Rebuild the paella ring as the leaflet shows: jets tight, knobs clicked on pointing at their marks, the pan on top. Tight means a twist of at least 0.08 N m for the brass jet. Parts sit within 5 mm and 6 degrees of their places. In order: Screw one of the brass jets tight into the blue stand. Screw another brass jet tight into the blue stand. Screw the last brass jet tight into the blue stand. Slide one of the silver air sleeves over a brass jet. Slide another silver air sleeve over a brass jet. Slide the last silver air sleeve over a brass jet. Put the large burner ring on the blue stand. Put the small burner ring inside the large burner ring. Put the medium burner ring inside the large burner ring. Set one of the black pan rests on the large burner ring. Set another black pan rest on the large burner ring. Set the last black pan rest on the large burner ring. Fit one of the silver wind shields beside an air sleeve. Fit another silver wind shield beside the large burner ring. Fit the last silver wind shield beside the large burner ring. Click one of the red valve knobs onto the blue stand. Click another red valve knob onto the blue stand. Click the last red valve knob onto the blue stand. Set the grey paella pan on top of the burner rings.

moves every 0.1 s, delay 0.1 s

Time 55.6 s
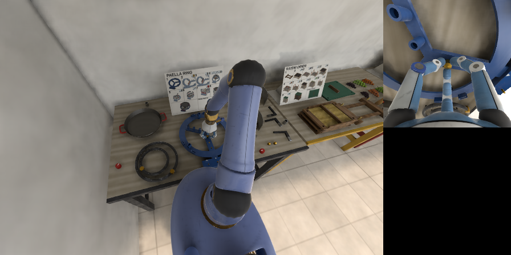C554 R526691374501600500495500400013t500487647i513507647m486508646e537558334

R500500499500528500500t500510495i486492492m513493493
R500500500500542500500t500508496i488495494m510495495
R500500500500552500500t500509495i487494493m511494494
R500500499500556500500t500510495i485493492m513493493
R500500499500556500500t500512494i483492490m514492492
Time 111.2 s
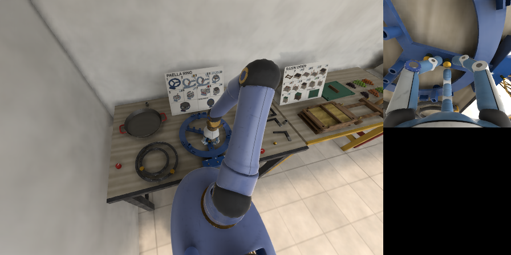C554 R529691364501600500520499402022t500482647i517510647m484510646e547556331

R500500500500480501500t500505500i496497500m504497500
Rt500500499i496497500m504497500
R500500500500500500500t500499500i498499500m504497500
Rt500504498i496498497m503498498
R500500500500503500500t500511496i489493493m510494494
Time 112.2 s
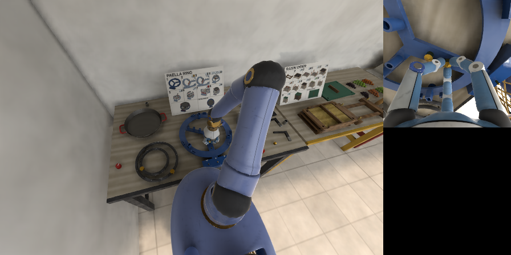C554 R529691365500600500504500400011t500487646i512507646m489507646e546556331

R499500499500557499500t500522487i472485480m526484480
R499500499500556500500i473486480
R499500499500556500500
R499500499499557500500
R499500499499556500500
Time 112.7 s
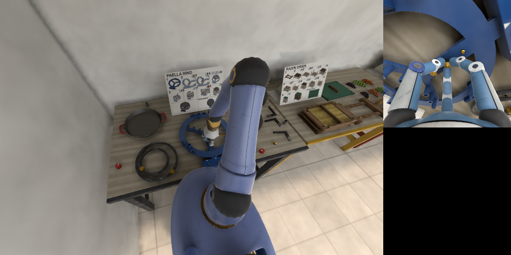C554 R529691363500600500414500450010t500487646i512506646m489507646e536554331

R499500499500556500500
R499500499500556500500
R499499499500557500500
R499499499500557500500
R499500499500556500500
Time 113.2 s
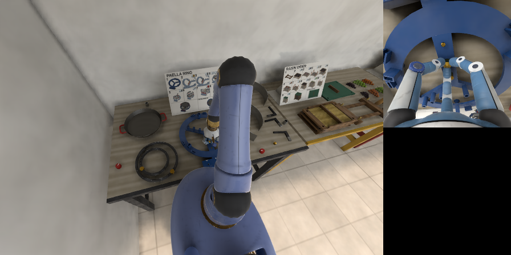C554 R528691363500600500422500562010t500487646i512507646m489507646e525554331

R499500499499556500500
R499500499500556500500
R499500499500556500500
R499499500500557500500e480503499
R499499500500556500500
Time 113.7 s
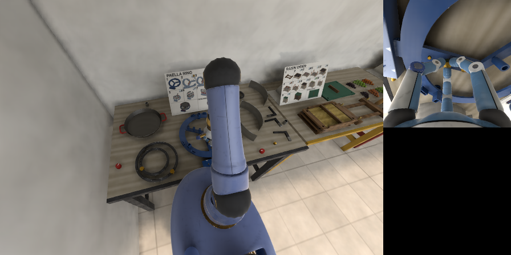C554 R527691363500600500509500600010t500487646i512507646m489507646e518555331

R499500500500556500500
R500500500500557500500i473487481
R500499500500556500500
R500499499501556500500
R500500499500556499500e476508498
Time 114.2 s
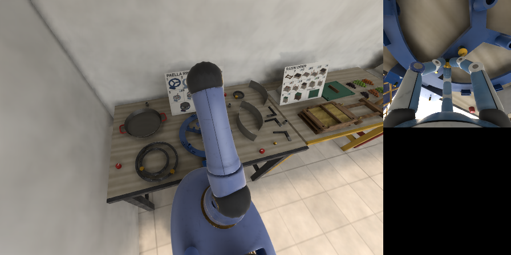C554 R527691364500600500593500538010t500487646i512507646m489507646e507557330

R500499499500555499500
R500499499500547500500
R500500499500536500500t500517490i478490486m521488486
R500500499500520500500t500506497i492496496m507496496
Rt500499500i501500500m499500500
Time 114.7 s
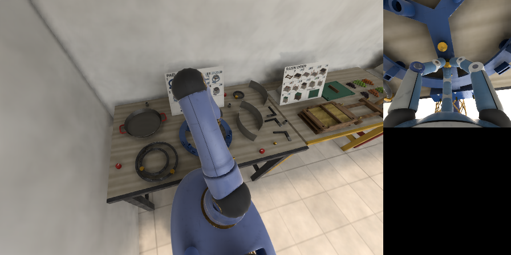C554 R528691365500600500586500448010t500487646i512507646m489507646e497561330

Ri501500500m499500500
Rt500498500i501501500m499500500
R500500500t500498500i501501500m498501500
Rt500497499i502502499m497502499
Ri502502499
Rt500498500m498501500
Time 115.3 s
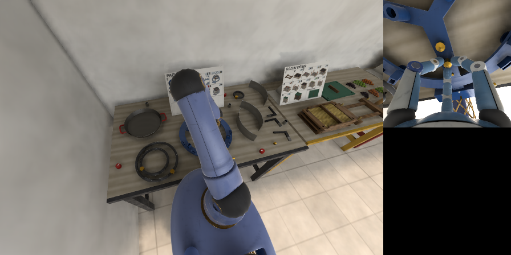C554 R528691365500600500583500444019t500483646i515509646m486509646e497561330

Rm498501501
R500500500500498500500t500498501i501500501
R500500500500487500500
R500500500500473500500m499500500
R500500500500460500500
